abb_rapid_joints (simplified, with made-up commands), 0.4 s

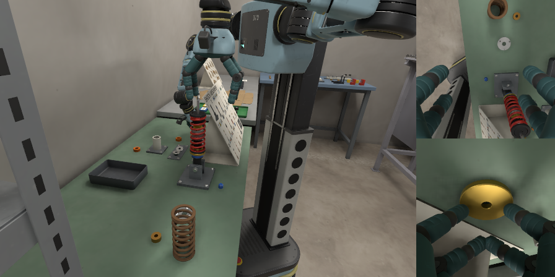R joints 57 61 -116 101 -107 64 -59, 217 -335 29, -42 -13 -90, 29 -96 0, 35, tips 18 -25 131, 19 27 132, -19 5 124, -19 -5 124. L joints 101 84 -90 122 -83 98 6, 378 340 393, 0 0 -100, 84 -55 0, 77, tips 19 47 131, 19 -47 131, -19 -47 131, -19 47 131. Torso joints 807. Base. Camera 550 828 511, -29 -87 -40, -95 31 3
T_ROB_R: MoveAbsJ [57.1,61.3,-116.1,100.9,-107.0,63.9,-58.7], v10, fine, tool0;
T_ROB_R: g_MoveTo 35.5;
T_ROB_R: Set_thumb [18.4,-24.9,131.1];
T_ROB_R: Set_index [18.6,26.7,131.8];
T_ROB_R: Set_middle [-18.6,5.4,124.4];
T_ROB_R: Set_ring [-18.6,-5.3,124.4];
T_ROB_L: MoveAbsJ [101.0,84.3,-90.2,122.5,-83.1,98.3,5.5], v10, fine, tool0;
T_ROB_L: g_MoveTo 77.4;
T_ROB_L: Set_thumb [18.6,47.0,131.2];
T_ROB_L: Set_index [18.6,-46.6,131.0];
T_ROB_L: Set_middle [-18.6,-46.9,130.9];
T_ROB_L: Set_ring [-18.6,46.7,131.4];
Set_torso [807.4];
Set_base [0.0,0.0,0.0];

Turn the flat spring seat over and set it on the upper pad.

T_ROB_R: MoveAbsJ [58.2,56.3,-113.7,95.8,-103.2,66.3,-60.6], v100, fine, tool0;
T_ROB_R: g_MoveTo 20.6;
T_ROB_R: Set_thumb [18.5,1.0,120.8];
T_ROB_R: Set_index [18.6,-12.2,112.9];
T_ROB_R: Set_middle [-18.6,-8.5,116.5];
T_ROB_R: Set_ring [-18.6,8.5,116.5];
T_ROB_L: MoveAbsJ [101.1,84.4,-90.2,122.6,-83.1,98.3,5.5], v10, fine, tool0;
T_ROB_L: g_MoveTo 77.3;
T_ROB_L: Set_thumb [18.6,46.7,131.1];
T_ROB_L: Set_index [18.6,-46.9,131.0];
T_ROB_L: Set_middle [-18.6,-47.2,130.9];
T_ROB_L: Set_ring [-18.6,47.0,131.4];
